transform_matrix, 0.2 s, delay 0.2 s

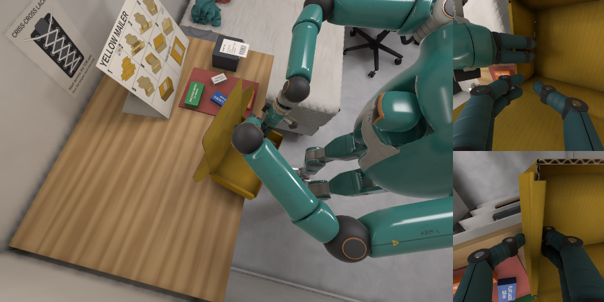R 467 -41 40, 24 10 -97, 39 90 19, 3, tips 0 -11 142, 12 9 145, -12 9 145. L 526 -2 123, -13 -52 -84, 42 74 -52, 13, tips 0 15 145, 12 -14 147, -12 -16 146. Base. Camera 615 307 741, -3 -35 -94, -100 -5 5
right matrix: -0.891 0.389 0.235 0.467 0.420 0.902 0.100 -0.041 -0.174 0.188 -0.967 0.040; gripper: 0.003; thumb: 0.000 -0.011 0.142; index: 0.012 0.009 0.145; middle: -0.012 0.009 0.145
left matrix: -0.898 0.421 -0.133 0.526 0.424 0.742 -0.519 -0.002 -0.120 -0.522 -0.844 0.123; gripper: 0.013; thumb: 0.000 0.015 0.145; index: 0.012 -0.014 0.147; middle: -0.012 -0.016 0.146
base: 0.000 0.000 0.000

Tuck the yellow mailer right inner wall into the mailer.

right matrix: -0.891 0.391 0.231 0.466 0.421 0.901 0.100 -0.042 -0.170 0.187 -0.968 0.037; gripper: 0.000; thumb: 0.000 0.005 0.133; index: 0.012 -0.006 0.138; middle: -0.012 -0.009 0.137
left matrix: -0.898 0.381 -0.219 0.508 0.422 0.611 -0.670 -0.057 -0.122 -0.694 -0.710 0.110; gripper: 0.000; thumb: 0.000 0.007 0.145; index: 0.012 -0.006 0.147; middle: -0.012 -0.008 0.147
